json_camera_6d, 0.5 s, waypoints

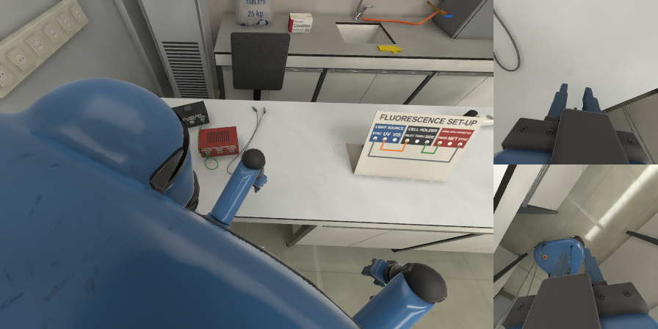R 414 368 619, 8 47 88, 75 56 -36, 31. L 30 93 802, 3 48 88, 74 57 -34, 31. Base. Head 42 58. Camera 794, 0 -53 -84
{"right": {"position": [0.414, 0.368, 0.619], "rotation": [0.660, -0.687, 0.304, 0.747, 0.558, -0.361], "gripper": 0.031}, "left": {"position": [0.030, 0.093, 0.802], "rotation": [0.667, -0.664, 0.337, 0.744, 0.573, -0.343], "gripper": 0.031}, "base": [0.000, 0.000, 0.000], "head": [0.732, 1.007]}

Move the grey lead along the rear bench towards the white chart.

{"right": {"position": [0.414, 0.368, 0.620], "rotation": [0.654, -0.691, 0.306, 0.752, 0.554, -0.358], "gripper": 0.031}, "left": {"position": [0.030, 0.092, 0.802], "rotation": [0.663, -0.668, 0.338, 0.748, 0.568, -0.345], "gripper": 0.031}, "base": [0.000, 0.001, 0.146], "head": [0.719, 1.004]}
